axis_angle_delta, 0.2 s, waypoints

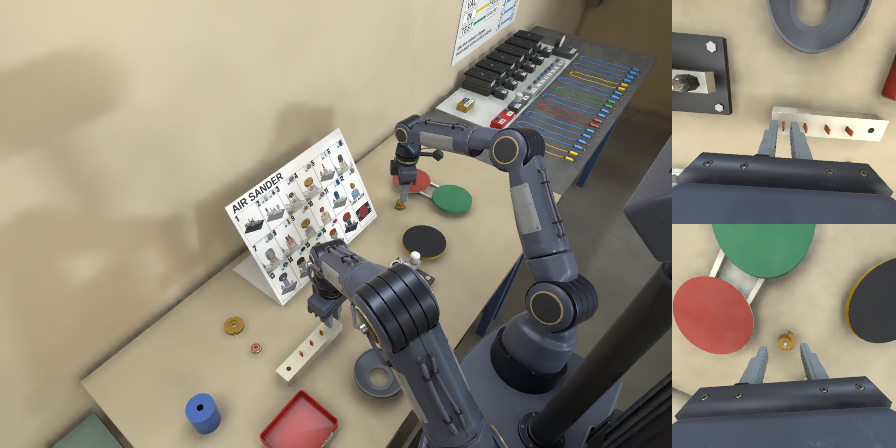R 579 -404 62, 0 0 -100, -65 76 0, 46. L 460 79 63, 0 0 -100, 1 100 0, 17. Base. Camera 89 508 969, 44 -54 -72, -77 -63 -1

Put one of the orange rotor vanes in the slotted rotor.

right position: 0.0 0.0 0.0
left position: -0.1 0.0 -0.8; rotation: -0.84 -0.54 -0.04 0.1
